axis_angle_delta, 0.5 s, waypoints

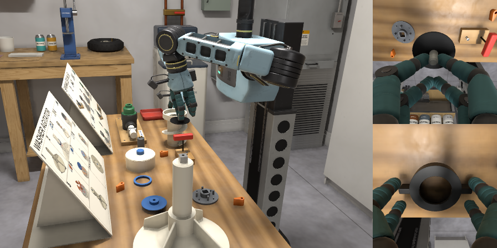R 282 -136 36, 1 0 -100, 1 -100 0, 88, tips 19 -52 131, 19 52 131, -19 52 131, -19 -51 132. L 372 319 230, -21 0 -98, 0 -100 0, 7, tips 19 10 130, 19 -14 131, -19 -7 130, -19 4 130. Base. Camera 636 1230 568, -26 -89 -37, -96 27 2

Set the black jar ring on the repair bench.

right position: 0.2 0.0 1.8; rotation: -0.05 0.16 -0.99 1.0; gripper: 8.8; thumb: 0.0 0.1 0.0; index: 0.0 0.0 0.0; middle: 0.0 0.0 0.0; ring: 0.0 0.0 0.0
left position: 0.0 0.0 0.0; gripper: 0.0; thumb: 0.0 -0.5 -0.2; index: 0.0 1.0 -0.4; middle: 0.0 0.9 -0.4; ring: 0.0 -0.8 -0.4
base: 0.0 0.0 0.0
